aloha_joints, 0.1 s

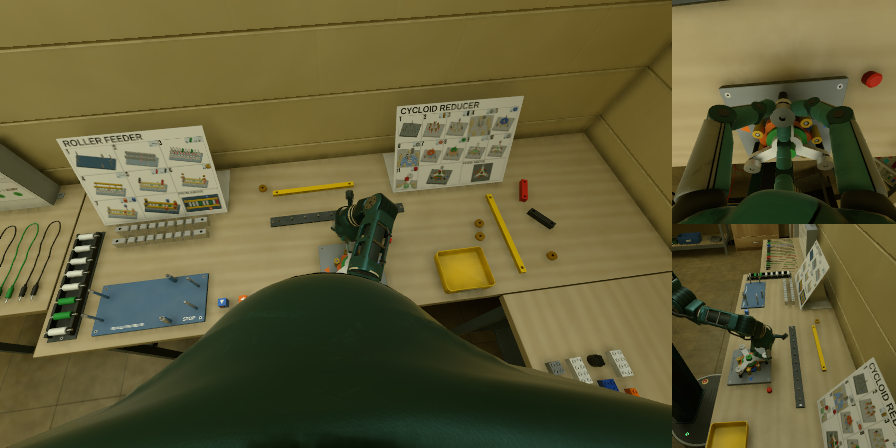R joints 21 17 71 39 -82 98, 484 -81 71, -1 0 -100, -53 -85 1, 21, tips 0 -20 151, 15 9 151, -16 10 150. Torso joints 825. Base. Camera 96 -6 902, 48 -4 -88, -8 -100 0
[0.364, 0.299, 1.246, 0.686, -1.436, 1.708, 0.14, 0.000, -0.020, 0.151, 0.015, 0.009, 0.151, -0.016, 0.010, 0.150, 0.825, 0.000, 0.000, 0.000]

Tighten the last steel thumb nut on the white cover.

[0.324, 0.191, 1.406, 0.554, -1.154, 2.187, 0.05, 0.000, 0.005, 0.137, -0.013, -0.009, 0.130, 0.012, -0.007, 0.130, 0.826, 0.000, 0.000, 0.000]
